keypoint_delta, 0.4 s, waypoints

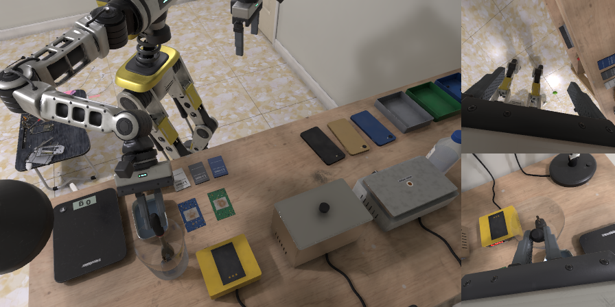R -175 587 282, 17 72 -68, -97 0 -24, 20. L 36 487 808, 0 100 0, -39 0 -92, 110. Camera 732, -2 78 62, 100 3 0

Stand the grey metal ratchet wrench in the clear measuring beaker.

R500500500515500504484500497 L500500500
